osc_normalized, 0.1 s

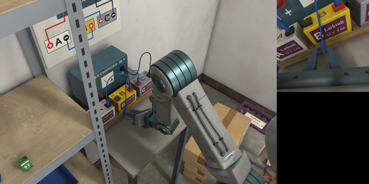R 579 15 45, 88 17 -45, 2 -95 -32, 23. Base. Camera -16 404 907, 56 -41 -72, -59 -81 -1

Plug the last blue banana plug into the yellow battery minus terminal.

[0.028, 0.004, -0.015, -0.004, -0.006, -0.001, 0.59, 0.000, 0.000, 0.000]
